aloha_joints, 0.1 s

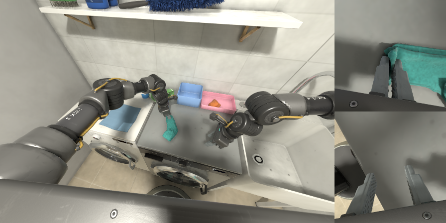R joints 93 43 -107 137 -60 -18 113, 397 -181 426, 15 31 -94, 90 -43 0, 44. L joints 78 5 -99 54 -64 8 65, 606 36 319, -3 -28 -96, -96 -25 10, 6. Torso joints 806. Base. Head 5 50. Camera 127 6 948, 64 6 -77, 9 -100 0
[1.358, 0.085, -1.719, 0.937, -1.119, 0.136, 1.129, 0.06, 1.617, 0.750, -1.862, 2.389, -1.046, -0.318, 1.980, 0.40, 0.806, 0.000, 0.000, 0.000, 0.089, 0.871]

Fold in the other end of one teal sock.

[1.383, 0.128, -1.722, 1.086, -1.098, 0.054, 1.229, 0.06, 1.617, 0.751, -1.862, 2.391, -1.046, -0.319, 1.981, 0.40, 0.806, 0.000, 0.000, 0.000, 0.089, 0.871]
